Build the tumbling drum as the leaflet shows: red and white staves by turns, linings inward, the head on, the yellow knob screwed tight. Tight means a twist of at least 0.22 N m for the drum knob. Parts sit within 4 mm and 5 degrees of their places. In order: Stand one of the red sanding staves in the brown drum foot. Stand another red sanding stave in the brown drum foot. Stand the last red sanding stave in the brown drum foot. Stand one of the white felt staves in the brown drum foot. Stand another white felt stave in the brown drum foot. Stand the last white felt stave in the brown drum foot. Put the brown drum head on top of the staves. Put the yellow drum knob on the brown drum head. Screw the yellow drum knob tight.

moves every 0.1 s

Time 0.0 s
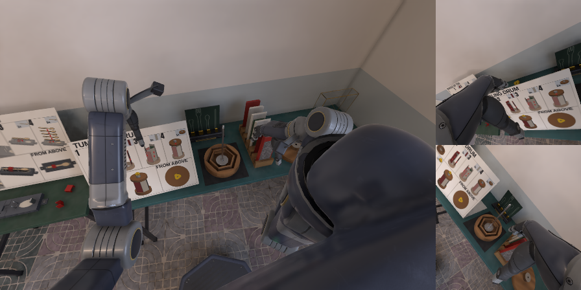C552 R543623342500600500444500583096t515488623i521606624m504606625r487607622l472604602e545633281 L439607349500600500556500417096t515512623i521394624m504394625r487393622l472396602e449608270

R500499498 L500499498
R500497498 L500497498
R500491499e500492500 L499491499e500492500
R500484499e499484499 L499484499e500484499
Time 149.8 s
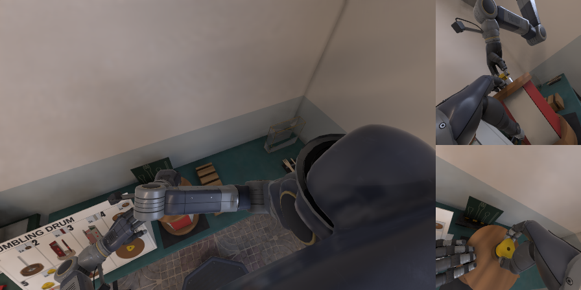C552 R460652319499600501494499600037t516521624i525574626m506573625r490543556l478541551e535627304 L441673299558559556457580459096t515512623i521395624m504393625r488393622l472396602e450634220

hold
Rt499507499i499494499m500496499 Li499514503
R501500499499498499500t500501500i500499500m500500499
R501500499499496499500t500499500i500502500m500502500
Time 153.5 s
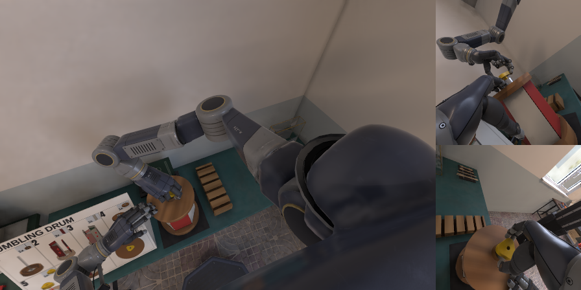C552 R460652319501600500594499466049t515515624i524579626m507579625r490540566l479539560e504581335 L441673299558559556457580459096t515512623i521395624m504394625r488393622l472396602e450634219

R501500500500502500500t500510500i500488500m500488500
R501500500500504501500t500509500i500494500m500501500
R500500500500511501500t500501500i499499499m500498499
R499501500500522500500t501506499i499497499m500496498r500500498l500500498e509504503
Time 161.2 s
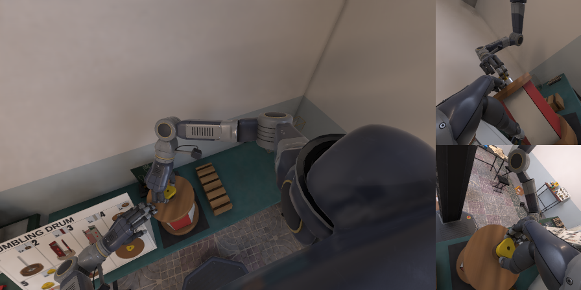C552 R460653319501600500450501413037t515521624i525575625m506572625r490540560l479541554e545596338 L441673299558559556457580459096t515512623i521395624m504394625r488393622l472396602e450634220

R500501501500550501500r500501497l500500498
R500501501501547501500
R501501501501546500500
R501501500500545500500m500495499r499501499l500501499
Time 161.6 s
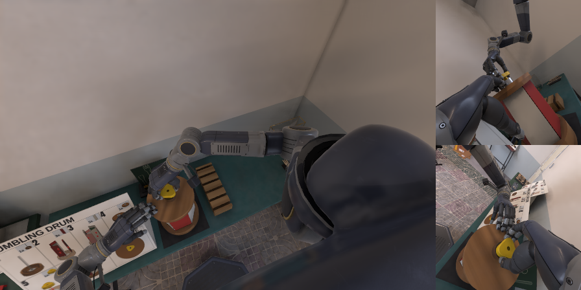C552 R459653319500600500405500470036t515521624i525575625m506572625r490541557l479541552e560602331 L441673299558559556457580459096t515512623i521395624m504394625r488393622l472396602e450634220

R501501500500545500500
R501501500501546500500
R500501500501548499500m501495499r500501499
R500501500501551499500
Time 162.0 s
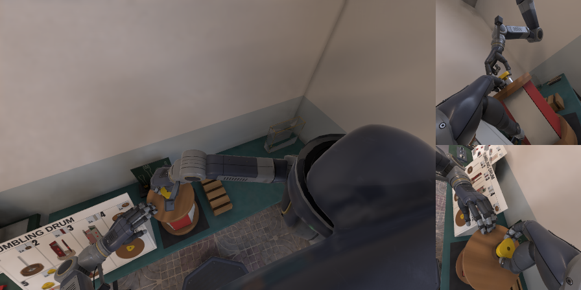C552 R459653319500600500408500539036t514521624i525575625m506571625r490542556l478542551e560618315 L441673299558559556457580459096t515512623i521395624m504394625r488393622l472396602e450633220

R500500500501552500500e466534457
R501500500500549500500
R502501499500545499500t502513497m500496499e461511487
R501501499501539499500
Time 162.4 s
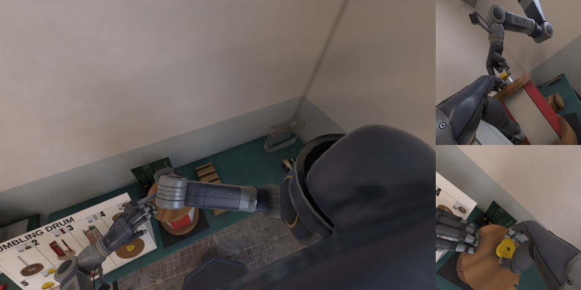C552 R459653320499600500460500592036t515521624i525574625m506571625r490543556l478542551e545628301 L441673300558559556457580459096t515512623i521395624m504394625r488393622l472396602e450634220

R501501499501533499500e467497508
R501500499500522499500
R501500499500509499500
hold
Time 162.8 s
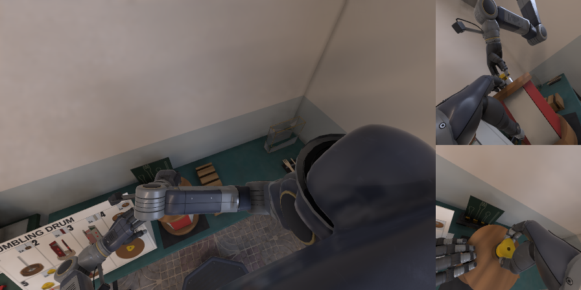C552 R460653319500600501493499600036t515522624i525574625m506571625r490543556l478542551e535627303 L441673299558559556457580459096t515512623i521395624m504393625r488393622l472396602e450634220

hold
Rt501509499i498492499m500498500
R501500499499498500500t500503500i499498500m500499500
R501499498499496500500t500499500i500501500m500501500
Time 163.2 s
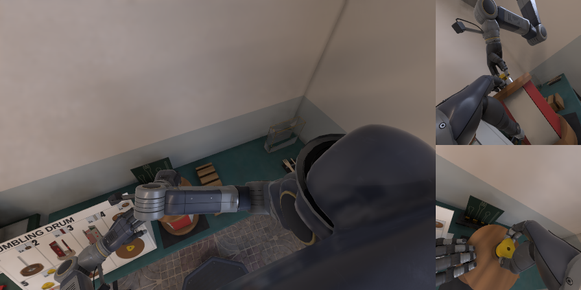C552 R460653319500600500492500600037t515521624i525575626m506571625r490543556l478542551e535627303 L441673299558559556457580459096t515512623i521395624m504394625r488393622l472396602e450634220

R501499498500492500500t500498500i500502500m500502500
R501500499500482500500t499496500i500503500m500503500
R500500499499471500500t499495500i500503500m500505500r500500501 Lm500509501
R500500499500464500500t499487500i499512499m501516500r500498503l500498504
